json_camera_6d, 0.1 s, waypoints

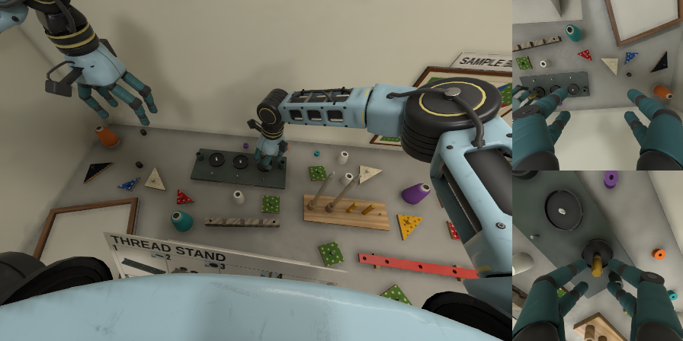R 45 -37 667, 0 52 86, 67 -63 38, 28, tips 19 -22 131, 19 22 131, -19 22 131, -19 -22 131. L -282 -132 437, 1 51 86, -98 -18 11, 80, tips 18 48 131, 19 -48 131, -19 -49 131, -19 48 131. Base. Head 5 59. Camera 620, 0 -51 -86
{"right": {"position": [0.045, -0.037, 0.667], "rotation": [-0.739, -0.576, 0.349, 0.674, -0.634, 0.380], "gripper": 0.028, "thumb": [0.019, -0.022, 0.131], "index": [0.019, 0.022, 0.131], "middle": [-0.019, 0.022, 0.131], "ring": [-0.019, -0.022, 0.131]}, "left": {"position": [-0.282, -0.132, 0.437], "rotation": [-0.211, 0.840, -0.499, -0.978, -0.178, 0.112], "gripper": 0.080, "thumb": [0.018, 0.048, 0.131], "index": [0.019, -0.048, 0.131], "middle": [-0.019, -0.049, 0.131], "ring": [-0.019, 0.048, 0.131]}, "base": [0.000, 0.000, 0.000], "head": [0.085, 1.028]}

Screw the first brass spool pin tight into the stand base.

{"right": {"position": [0.049, -0.045, 0.672], "rotation": [-0.992, -0.106, 0.068, 0.126, -0.850, 0.511], "gripper": 0.028, "thumb": [0.019, -0.022, 0.131], "index": [0.019, 0.022, 0.131], "middle": [-0.019, 0.021, 0.131], "ring": [-0.019, -0.022, 0.131]}, "left": {"position": [-0.281, -0.132, 0.436], "rotation": [-0.203, 0.842, -0.500, -0.979, -0.175, 0.103], "gripper": 0.080, "thumb": [0.018, 0.048, 0.131], "index": [0.019, -0.048, 0.131], "middle": [-0.019, -0.048, 0.131], "ring": [-0.019, 0.048, 0.131]}, "base": [0.000, 0.000, 0.000], "head": [0.082, 1.027]}
